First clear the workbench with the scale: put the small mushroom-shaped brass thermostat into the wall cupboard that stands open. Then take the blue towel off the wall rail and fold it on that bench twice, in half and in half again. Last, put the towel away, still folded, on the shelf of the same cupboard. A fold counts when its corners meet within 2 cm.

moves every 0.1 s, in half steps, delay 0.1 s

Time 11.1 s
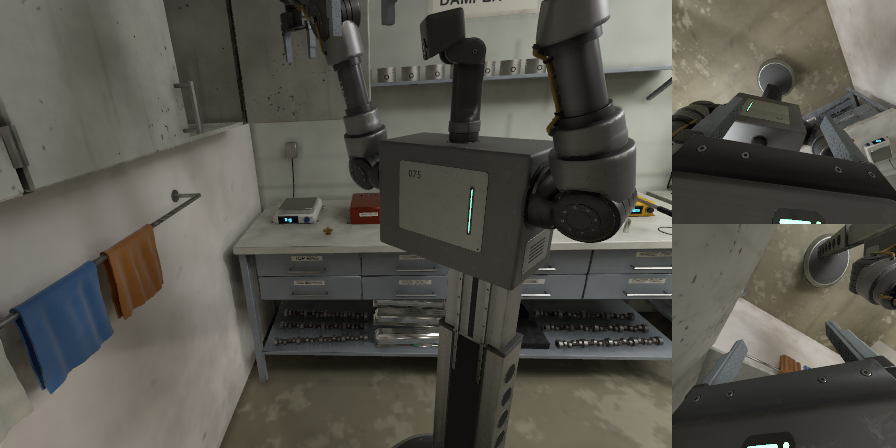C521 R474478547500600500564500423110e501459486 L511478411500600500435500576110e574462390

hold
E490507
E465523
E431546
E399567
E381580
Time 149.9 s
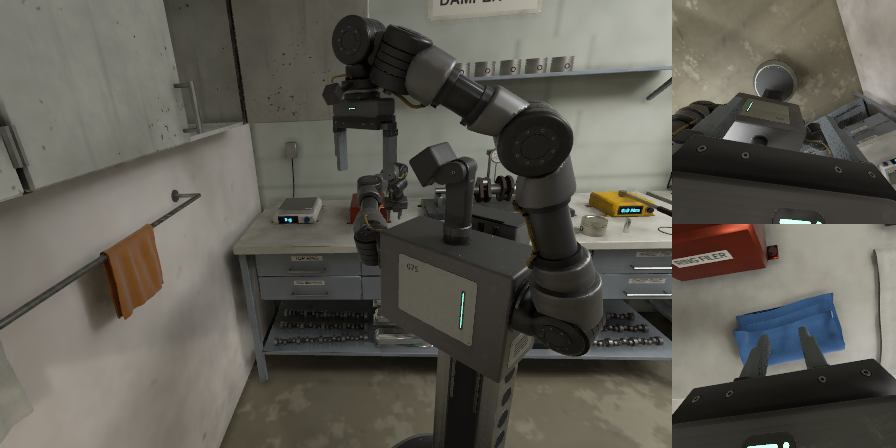C521 R563656664499590544600500501040e528595586 L511537411500600500435500576110e574521390

R494506503504544499500
R496506501503544497500
R497506503504544499500
R499504501506544497500
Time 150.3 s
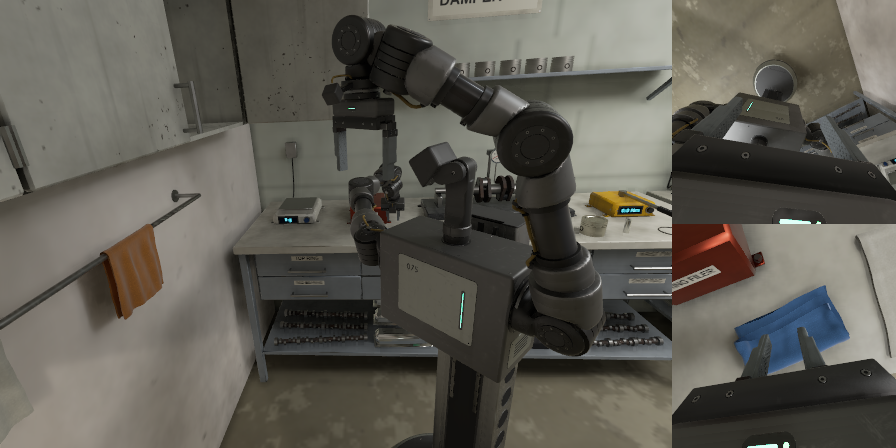C521 R563657664510589545597500478037e518596586 L511537411500600500435500576110e574521390

R497504503506544497500
R496504501504544496500
R496506501503544497497
R496506499504544499500
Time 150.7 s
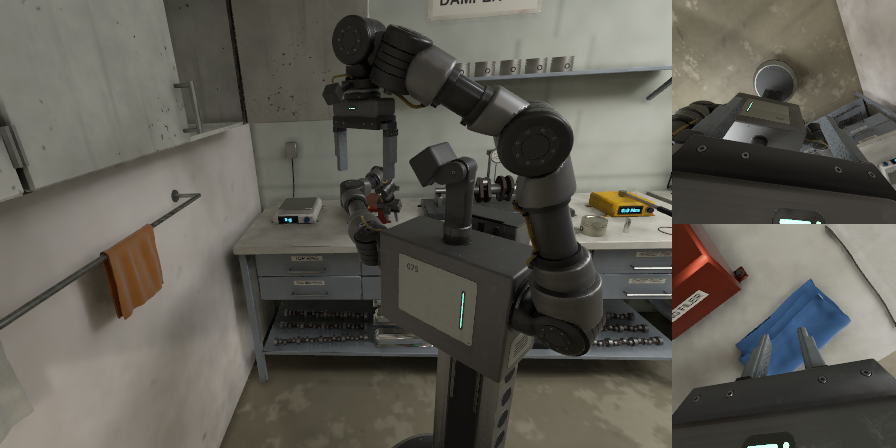C521 R562658665524587542587500451037e510598585 L511537411500600500435500576110e574521390

R497506500504544499500
R496506499506544497500
R494506500506544497500
R494508500504544499497
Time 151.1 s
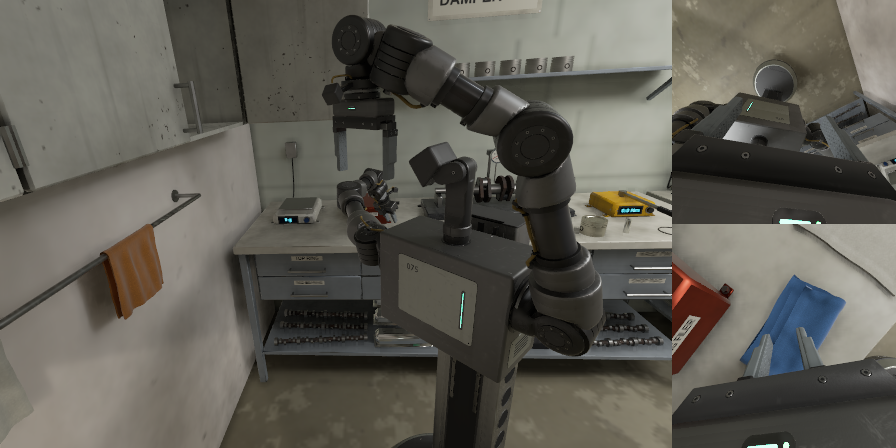C521 R562659664537586536569500428034e507599585 L511537411500600500435500576110e574521390

R494508500504544499500
R496510499503542497500
R496514499503544497500
R496516499503542497500e565508506
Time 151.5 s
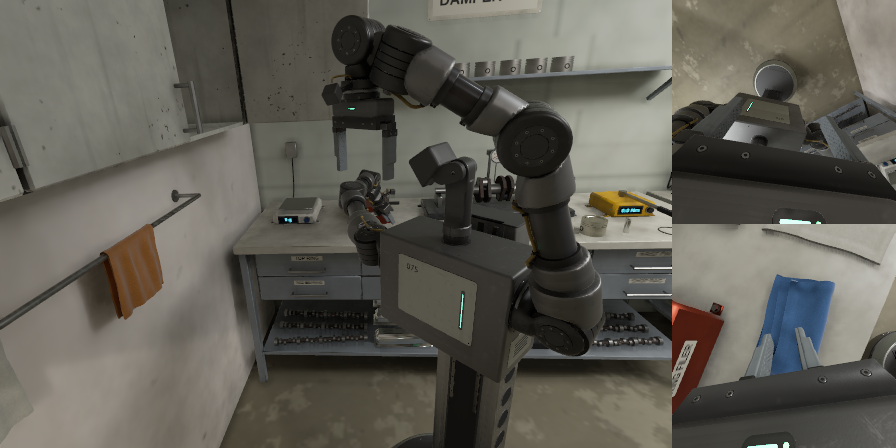C521 R560661664547584526545502411031e511600586 L511537411500600500435500576110e574521390

R496516501504540499500e566516504
R494518503503536497497
R496526504500528497497
R496532504499520499497
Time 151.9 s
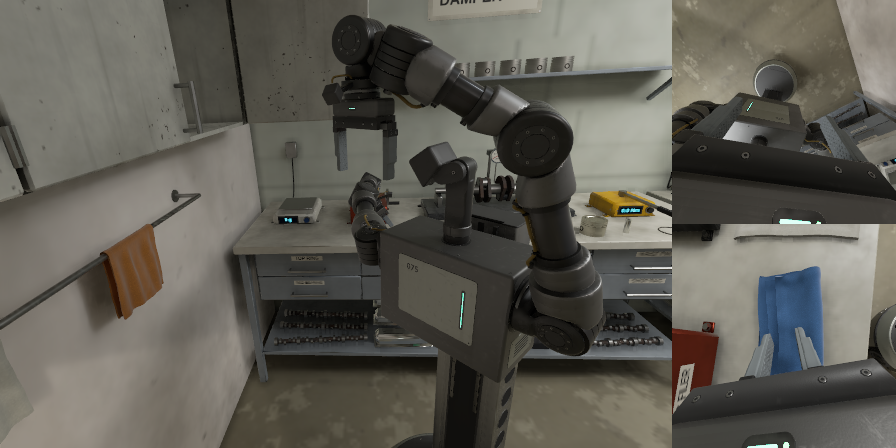C521 R559664665554583514520503402031e523603587 L511537411500600500435500576110e574521390

R497538506496510499500
R499538507496504499500
R499526504496500499500
R501512501
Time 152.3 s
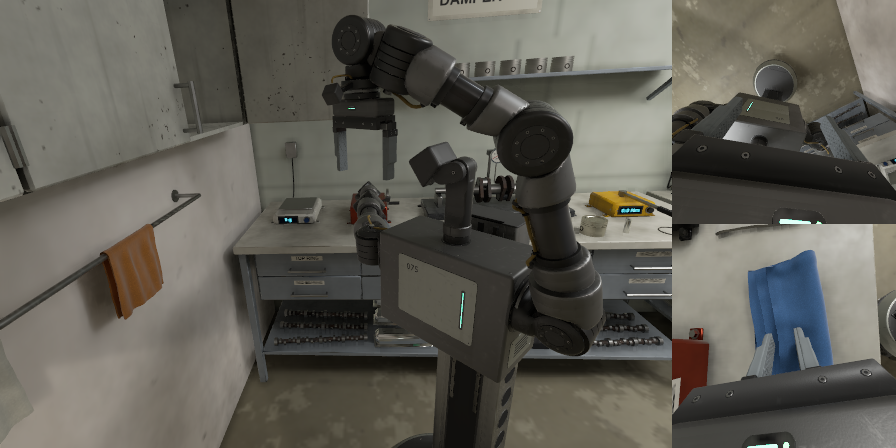C521 R558670666555583507511501401028e527612587 L511537411500600500435500576110e574521390

hold
hold
hold
hold
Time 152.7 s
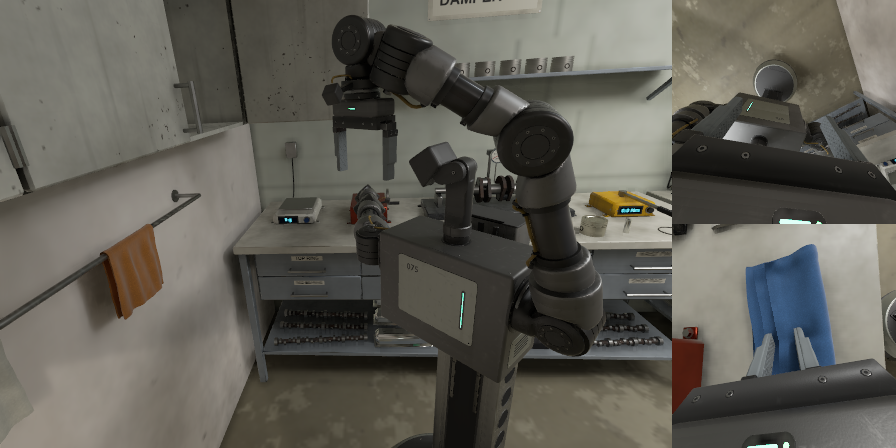C521 R558672666556583506511500401028e527614587 L511537411500600500435500576110e574521390

hold
R501502501
hold
hold
hold
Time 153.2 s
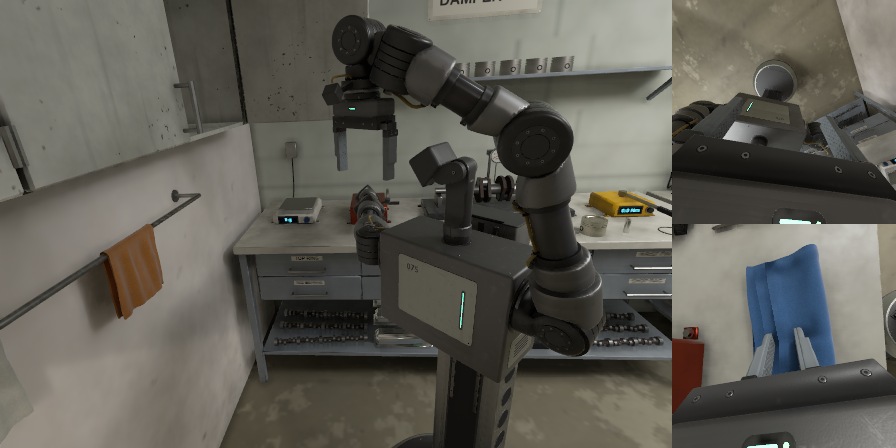C521 R559672666556583506511500401028e527615587 L511537411500600500435500576110e574521390

R500502497500500500490
R501500493500500500490e489478503
R501500490500498500490
R501500487
R500500489500500503491
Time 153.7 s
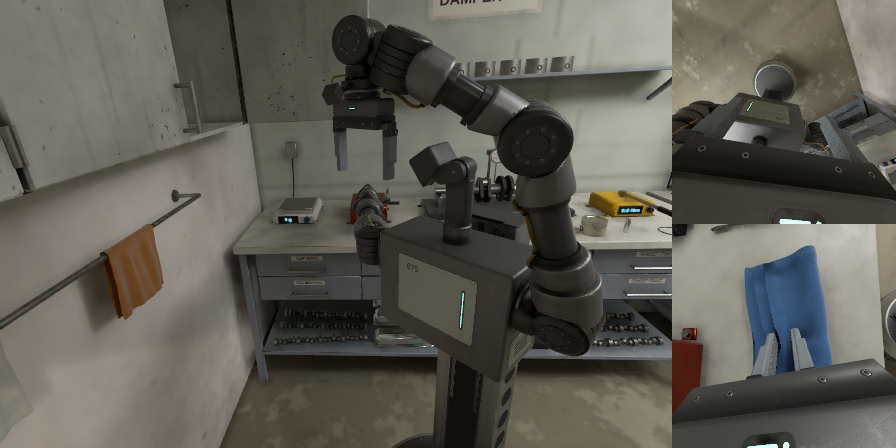C521 R559672665556583506511500401018e525612587 L511537411500600500435500576110e574521390

R501500490500502503491
R500500494500500500495
R500502497500500500495
R500500500
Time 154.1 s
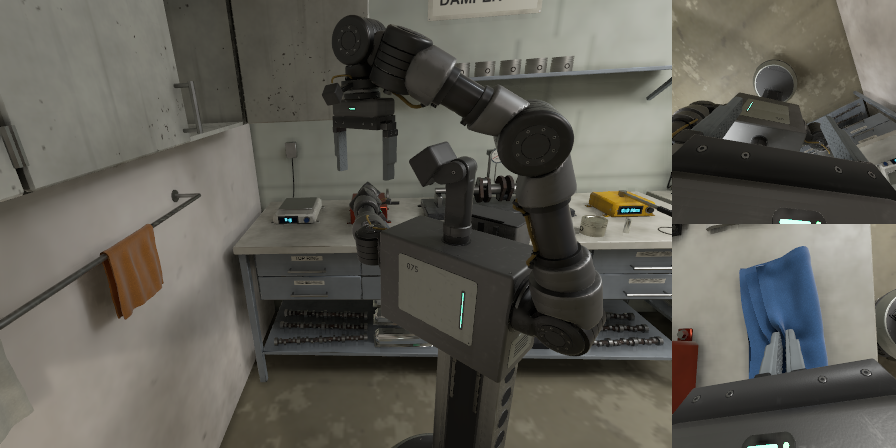C521 R559672663555583506511500401007e523608587 L511537411500600500435500576110e574521390

hold
R501494504506500500500
R501486507513500501500
R501484510517500503500
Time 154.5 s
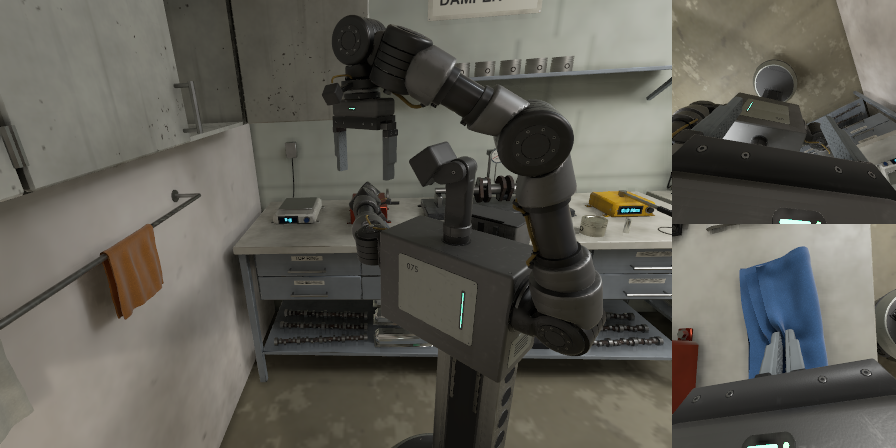C521 R559672663555583507511501401006e522608587 L511537411500600500435500576110e574521390

R503486514517500503500
R504492518518500501500
R504494521517500500500
R501496516511500500500
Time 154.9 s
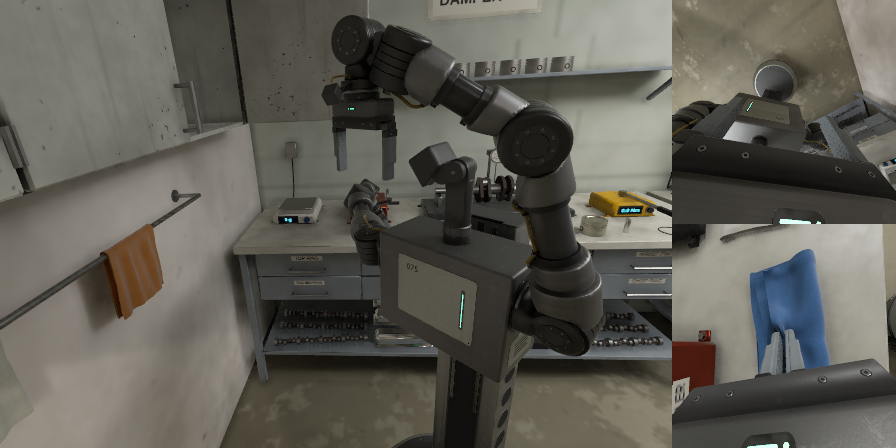C521 R559669666554583516511512401006e517603587 L511537411500600500435500576110e574521390

hold
hold
hold
hold
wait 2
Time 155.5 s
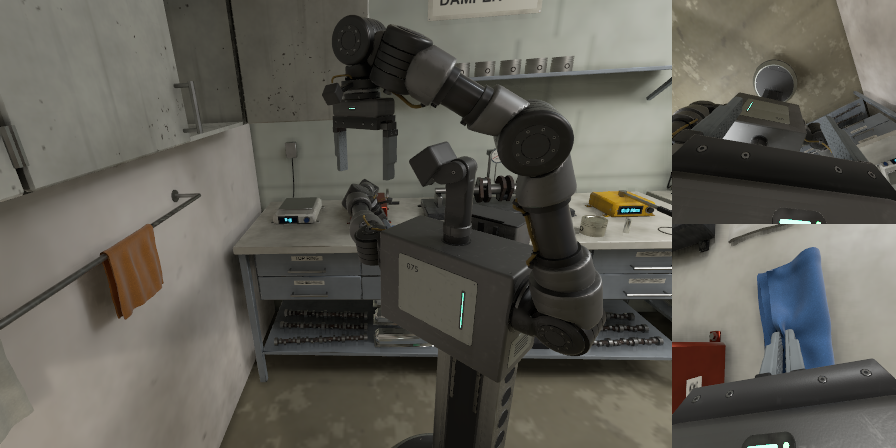C521 R559669668554582520511517402006e515603587 L511537411500600500435500576110e574521390

hold
R504500504504500501500
R507498510510500501500
R509498514513500501500
R507498516513498501500
R510500516513498501500
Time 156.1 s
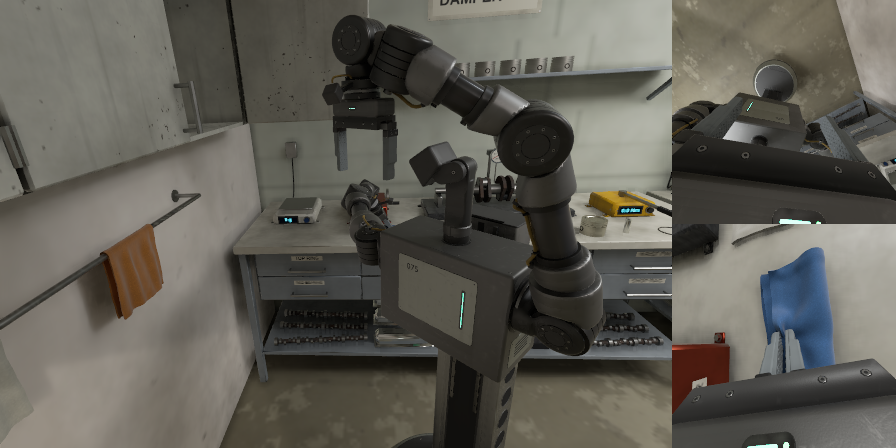C521 R560669669553581524511522403006e514603586 L511537411500600500435500576110e574521390

R510500516513500501500
hold
hold
hold
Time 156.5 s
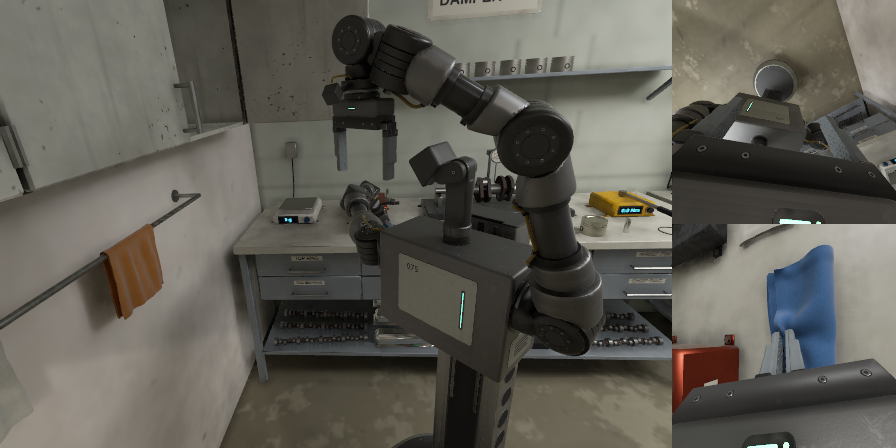C521 R562669672553580530511529405006e513604586 L511537411500600500435500576110e574521390

R500498500
hold
R500498506503500500500
R500498511508500500500
R497498517513500501500
R496498518513500501500
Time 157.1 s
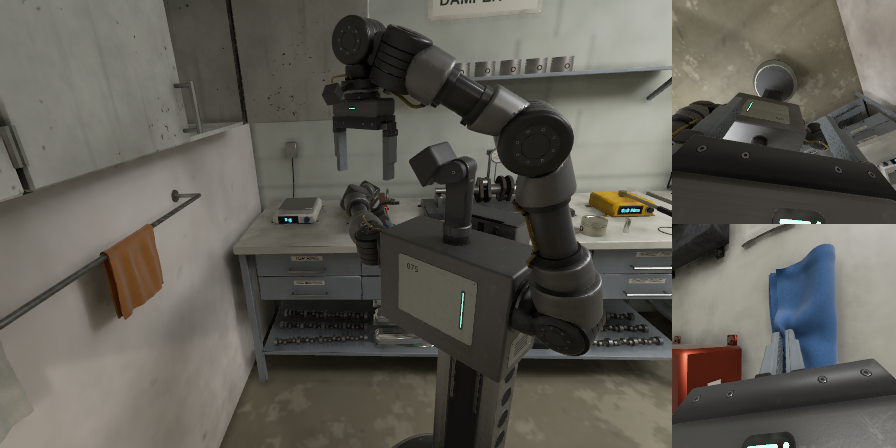C521 R562669673553579532511531406006e513604586 L511537411500600500435500576110e574521390

R497498517510498501500
hold
R500500503503500500500
hold
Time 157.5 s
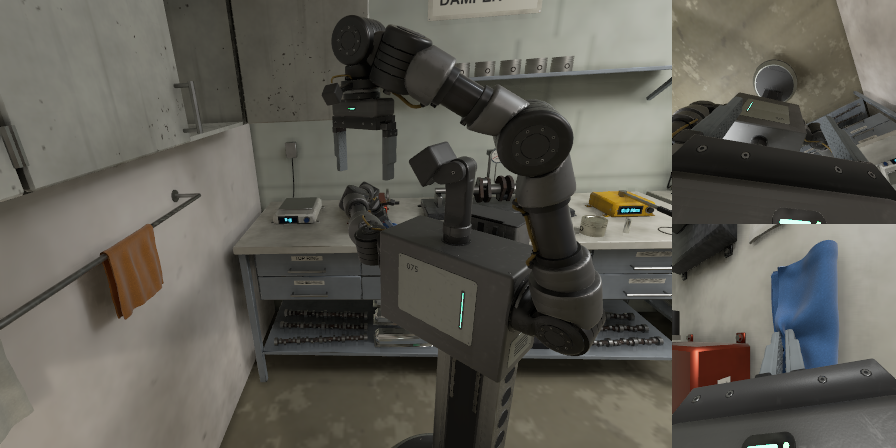C521 R561668676552577537511537408006e512604586 L511537411500600500435500576110e574521390

hold
R501496504503500500510
R503492508507500501522
R503488511508500500500
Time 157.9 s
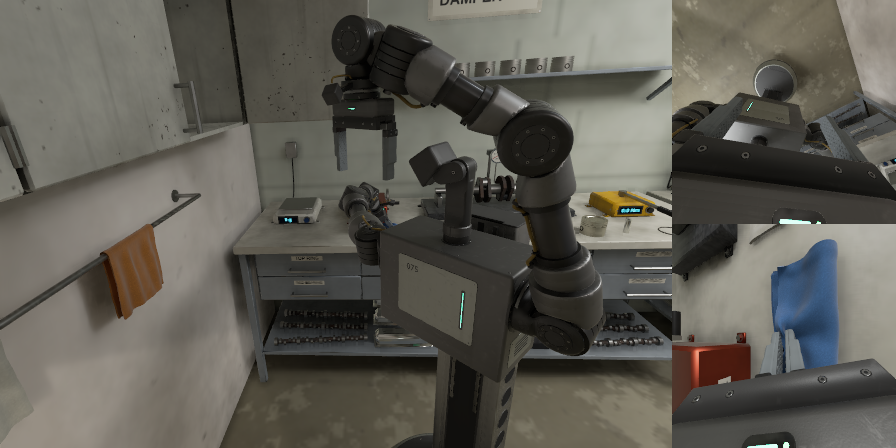C521 R561668676552577538510538408006e512604586 L511537411500600500435500576110e574521390

R501486510508500500511
R501470504504496499500
R503456497499492499500
R510456493493480496500
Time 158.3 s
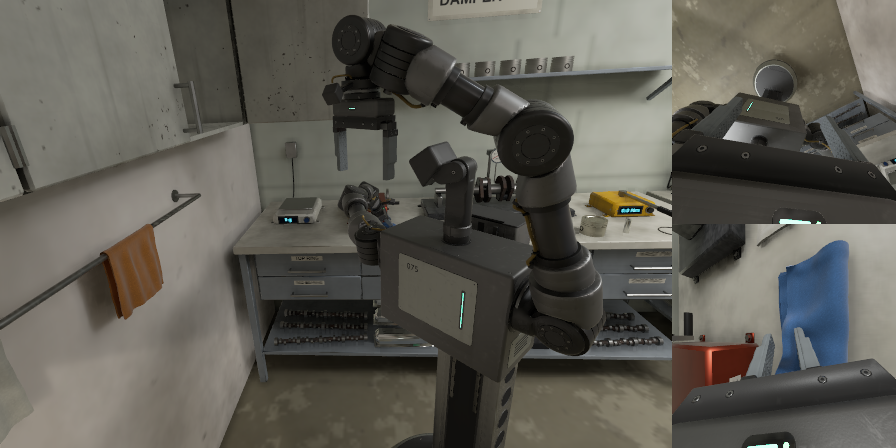C521 R562666678552575542511542410029e511603586 L511537411500600500435500576110e574521390

R514468491490470493500
R517482491489462492503
R514488494489460492500
R514492494487460490500
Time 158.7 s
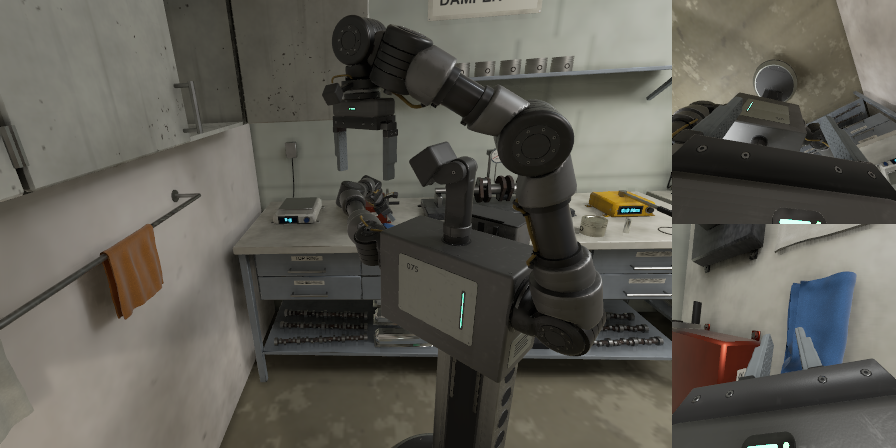C521 R564659677547575546528537411032e508599585 L511537411500600500435500576110e574521390

R516492493489460489500
R516494493489460489500
R514494491489460492500
R516496493489460492500
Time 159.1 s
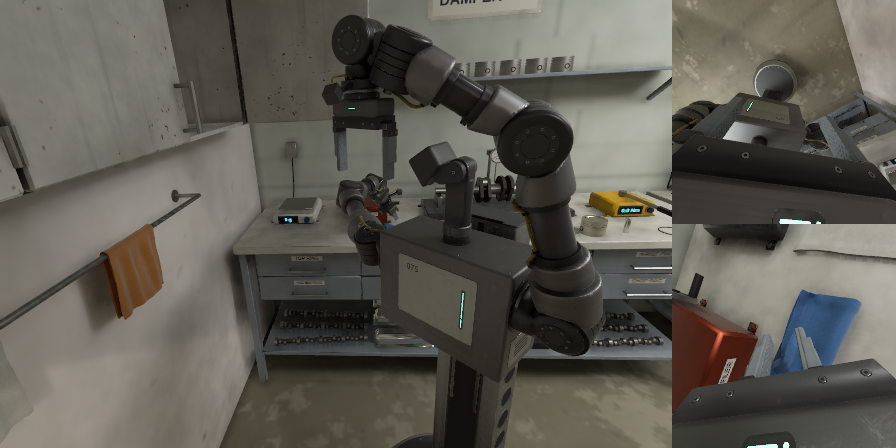C521 R566658676539576552553527420032e508598585 L511537411500600500435500576110e574521390

R516496493487460490500
R516498493487460490500
R514498491487460490503
R514498491489460492500
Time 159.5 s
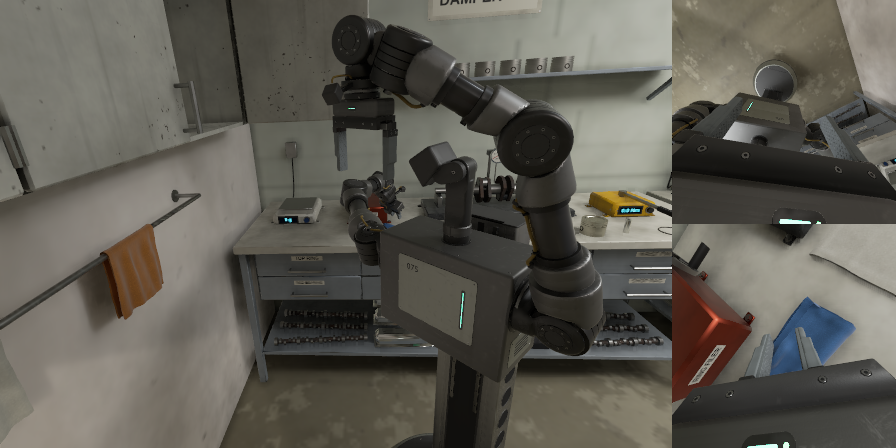C521 R569657674530578555574517435032e513597586 L511537411500600500435500576110e574521390

R514498491489460492500
R514498491489460492500
R516498490487460490500
R516498490487462490500
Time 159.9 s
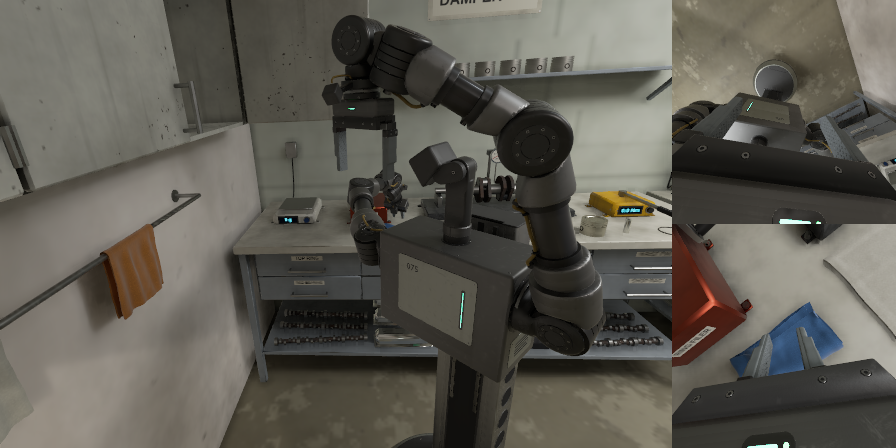C521 R572657673520581556589508456035e520596586 L511537411500600500435500576110e574521390

R514498491489462492500
R510498493493474496500
hold
hold
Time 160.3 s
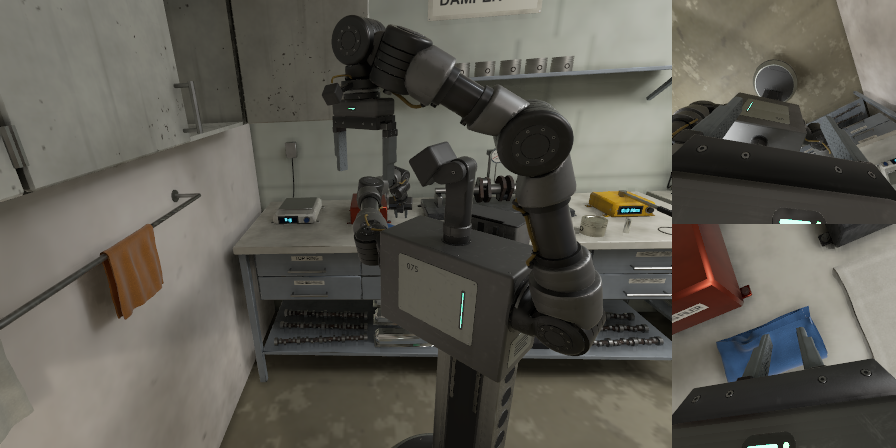C521 R574656671512584554597500478035e529596586 L511537411500600500435500576110e574521390

hold
hold
hold
R525516514504490504497
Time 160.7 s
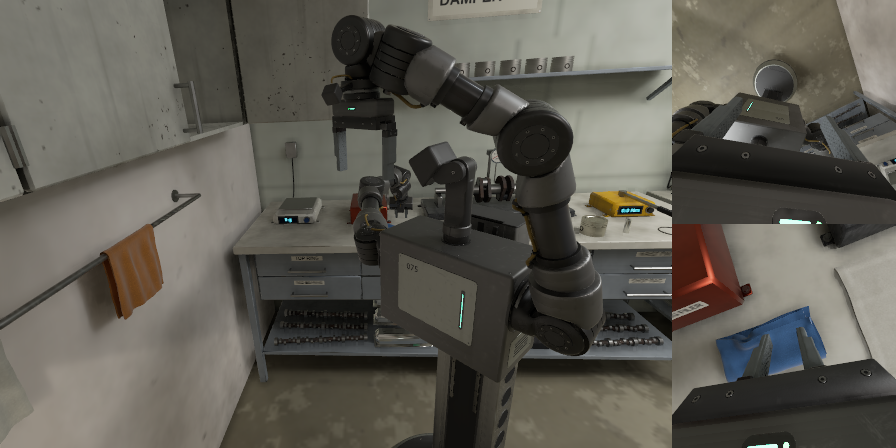C521 R574656671512584554598500478035e529596586 L511537411500600500435500576110e574521390

R547532524508482508500
R550536524510482510500
R535526516508488508500
R528506517511494503500e557528489
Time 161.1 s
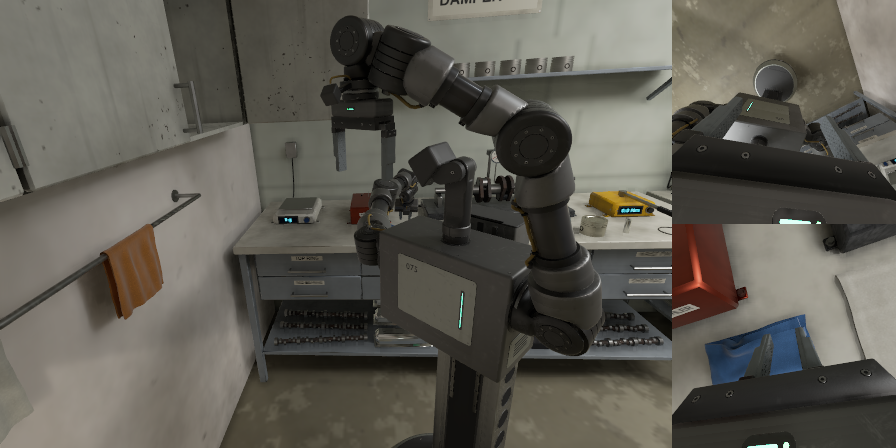C521 R581661674504582557599505486032e545600584 L511537411500600500435500576110e574521390

R525502517511496503500e552536484
R511520508504494504500e544538487
R501544501499492507497e525540491
R503550503499494507500e506540500
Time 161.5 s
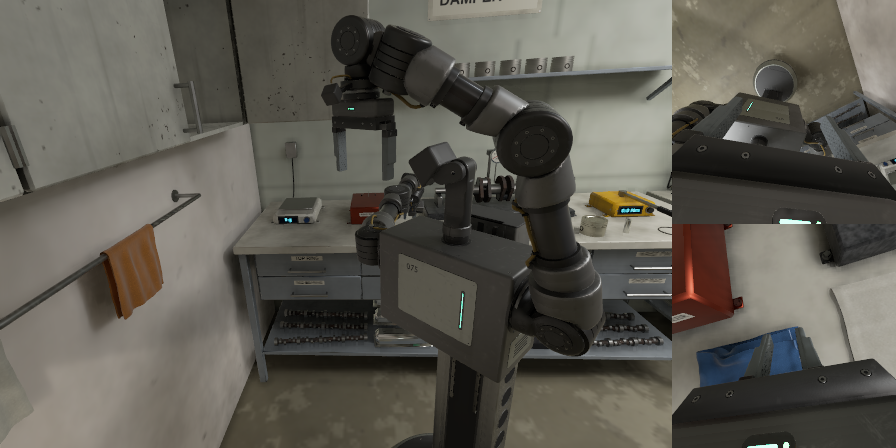C521 R585662677500579562599508490032e555605581 L511537411500600500435500576110e574521390

R507542507501496504500e494540503
R506534506503496503500e493536501
Re494524503
R503506503
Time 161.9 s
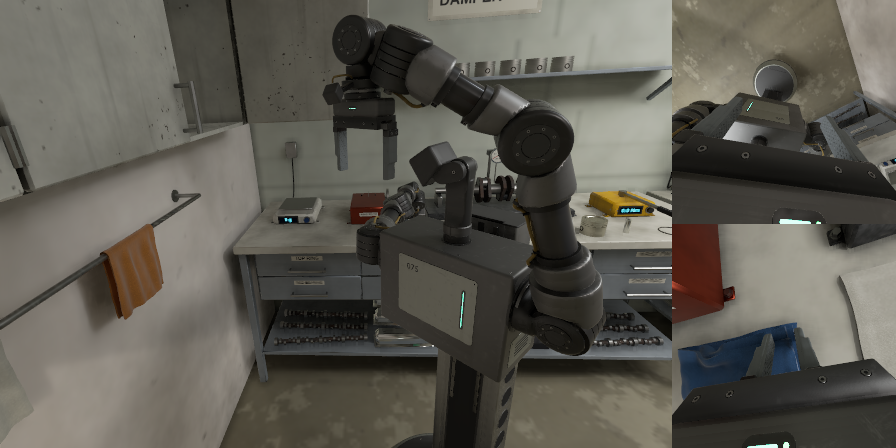C521 R585671678494579561599512494029e555613581 L511537411500600500435500576110e574521390

hold
hold
hold
hold
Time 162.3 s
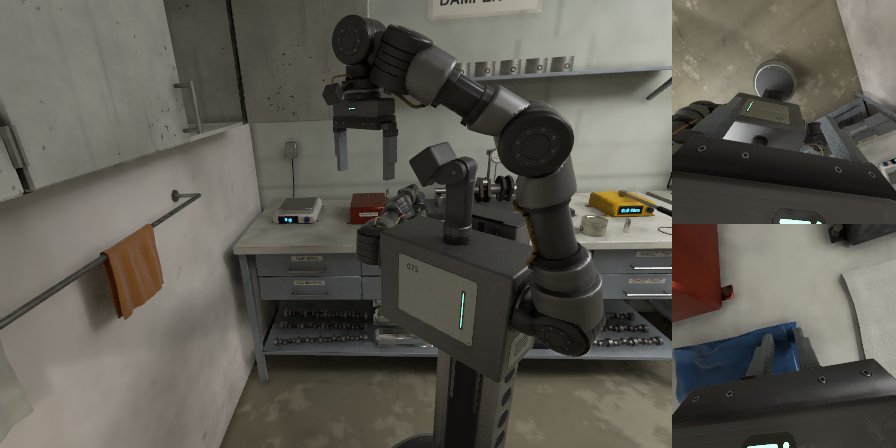C521 R586672678494578562599512495029e556614581 L511537411500600500435500576110e574521390

R497500500500500500490
R492502500500500500490e476512510
R489502500501500501490e469516511
R487502501500500500490e472514509
